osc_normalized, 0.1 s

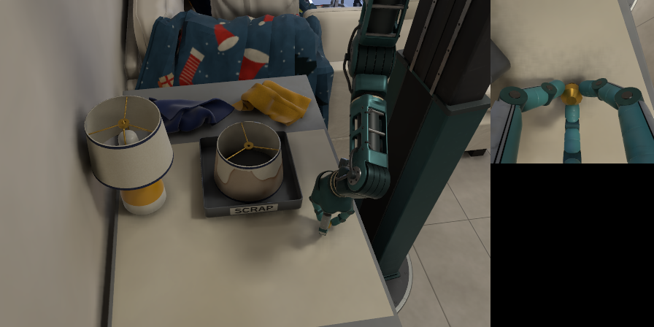R 192 152 27, 0 0 -100, -37 93 0, 21, tips 0 -19 153, 16 9 152, -16 10 153. Base. Camera 544 673 921, -18 -64 -75, -96 27 0

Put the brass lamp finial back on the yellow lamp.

[0.046, -0.021, 0.082, 0.000, 0.000, 0.046, 0.92, 0.000, 0.000, 0.000, 0.000, 0.000, 0.000, 0.000, 0.000, 0.000, 0.000, 0.000, 0.000]
